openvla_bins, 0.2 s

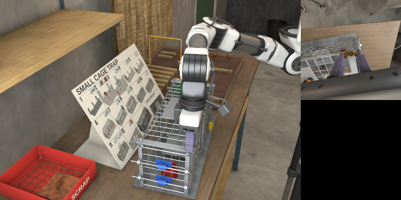R 109 117 878, 2 86 51, -26 50 -83, 31. Base. Camera 732, -2 -86 -51

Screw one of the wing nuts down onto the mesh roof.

128 128 128 129 129 130 0 128 128 128
